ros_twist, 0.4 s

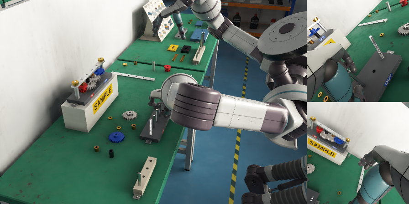R 684 -118 371, 0 0 -100, 100 0 0, 119, tips 21 -13 152, 30 130 154, 6 130 155. L 665 74 45, 14 -6 -99, -88 45 -15, 22, tips 24 -28 133, 25 -87 135, 9 -54 92. Base. Camera 265 1194 877, 30 -78 -55, -93 -36 0

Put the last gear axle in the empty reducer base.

right_twist: {linear: {x: 0.000, y: 0.000, z: 0.000}, angular: {x: 0.00, y: 0.00, z: 0.00}}
right_gripper: {position: 0.119}
right_thumb: {thumb_x: 0.000, thumb_y: 0.000, thumb_z: 0.000}
right_index: {index_x: 0.000, index_y: 0.000, index_z: 0.000}
right_middle: {middle_x: 0.000, middle_y: 0.000, middle_z: 0.000}
left_twist: {linear: {x: -0.008, y: 0.033, z: 0.112}, angular: {x: 0.00, y: 0.00, z: 0.04}}
left_gripper: {position: 0.021}
left_thumb: {thumb_x: 0.000, thumb_y: 0.000, thumb_z: 0.000}
left_index: {index_x: 0.000, index_y: 0.000, index_z: 0.000}
left_middle: {middle_x: 0.000, middle_y: 0.001, middle_z: 0.003}
cmd_vel: {linear: {x: 0.000, y: 0.000}, angular: {z: 0.000}}
